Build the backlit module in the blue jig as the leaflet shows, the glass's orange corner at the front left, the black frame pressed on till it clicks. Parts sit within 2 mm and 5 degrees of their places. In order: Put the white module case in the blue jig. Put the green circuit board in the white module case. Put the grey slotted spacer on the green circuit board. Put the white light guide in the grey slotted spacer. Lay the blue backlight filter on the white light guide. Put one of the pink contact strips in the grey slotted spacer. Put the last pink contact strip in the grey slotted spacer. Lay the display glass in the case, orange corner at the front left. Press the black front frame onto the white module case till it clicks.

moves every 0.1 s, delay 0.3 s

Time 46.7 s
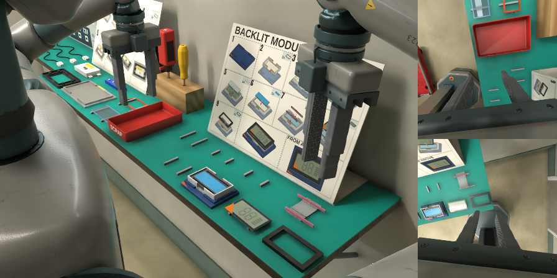C530 R540588376496600498527499404040e581546305 L455603477500600500578500562070e379573476

R508524526501523505500
R507524526501523505500
R506524525501523504500
R507524525502524504500
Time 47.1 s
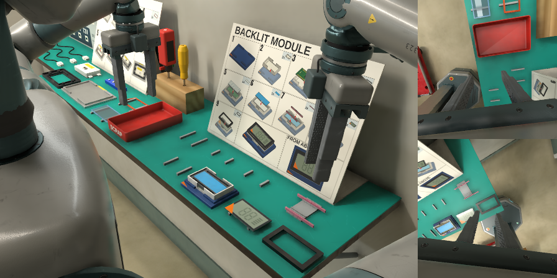C530 R543596385490600499500500400040e580544307 L455603477500600500578500562070e379573476

R507525525502523504500
R507525525503523504500
R507525525503523504500
R507526524503524504500
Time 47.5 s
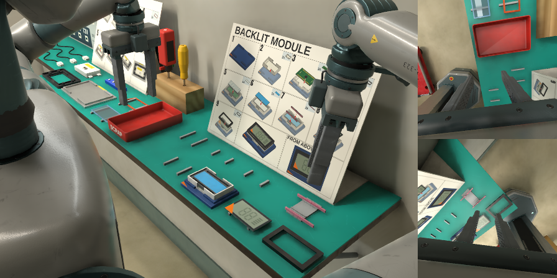C530 R545604394485599503473499404040e580549311 L455603477500600500578500562070e379573476

R507526524503524504500
R507527523504523504500
R507527523504523504500
R506525521504521503500
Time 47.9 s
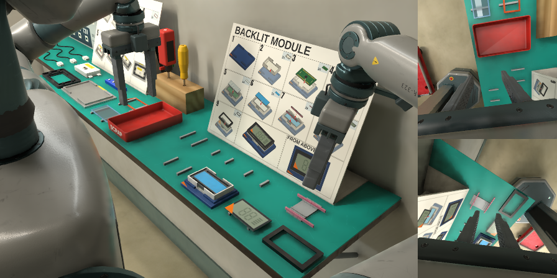C530 R548613403482598510448499415040e580555313 L455603477500600500578500562070e379573476

R505522518504519502500
R504517513503515502500
R503513509503511501500
R502507505
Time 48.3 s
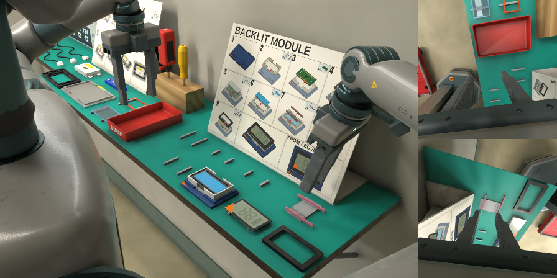C530 R550622411481596519428499431040e580562315 L455603477500600500578500562070e379573476

R501503502501503500500
hold
hold
hold
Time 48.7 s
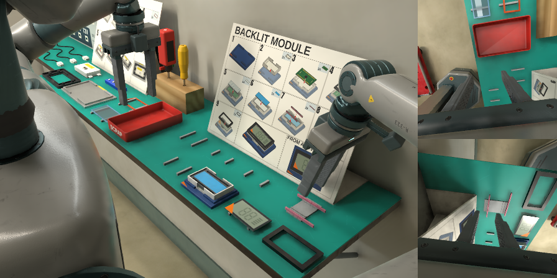C530 R551627414483596523420500440040e581565315 L455603477500600500578500562070e379573476

hold
hold
R499498497
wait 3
R499508498500498500474
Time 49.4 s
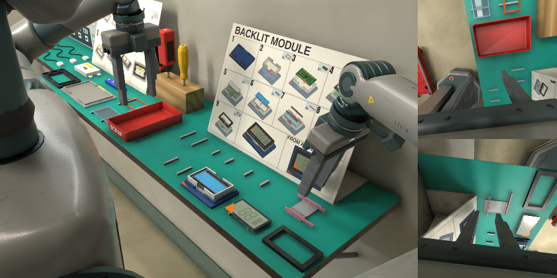C530 R551627414483596523420500441040e581566315 L455603477500600500578500562070e379573476

R500517498500496500500
R500520498500496500500
R500516498
R500510498501499500500
